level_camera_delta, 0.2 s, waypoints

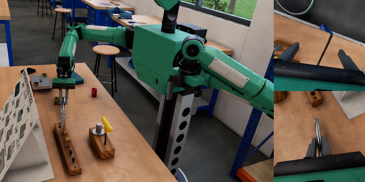R -301 660 1157, 12 78 -61, -98 1 -18, 15. L 206 420 809, 0 100 0, 58 0 -81, 110. Base. Camera 1592, 5 43 90, 99 -11 0

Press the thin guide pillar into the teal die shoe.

R500485491523500503485 L500501499 B500500500
